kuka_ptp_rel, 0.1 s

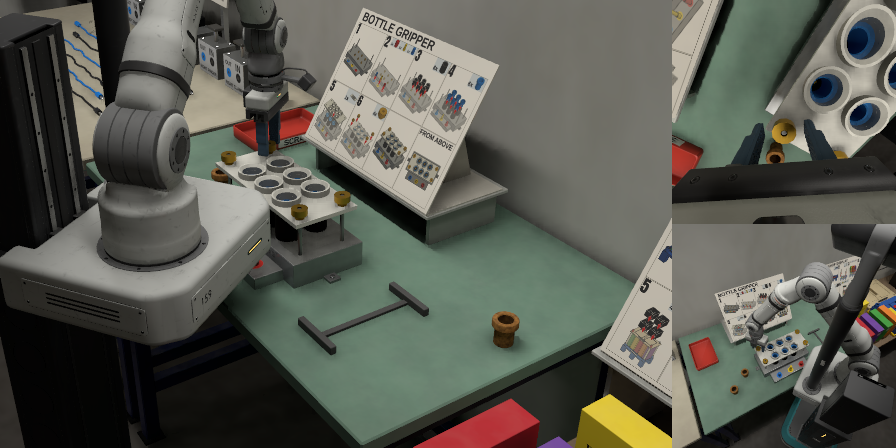R joints -96 37 111 0 32 92, 10 497 964, 0 0 -100, 7 -100 0, 50. Torso joints 613. Base. Camera 756 -987 1731, -33 80 -50, 93 38 1

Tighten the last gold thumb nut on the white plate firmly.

PTP_REL {A1 0.01, A2 -0.04, A3 0.06, A4 0.00, A5 -0.06, A6 -0.01}
GRIP(11.2)
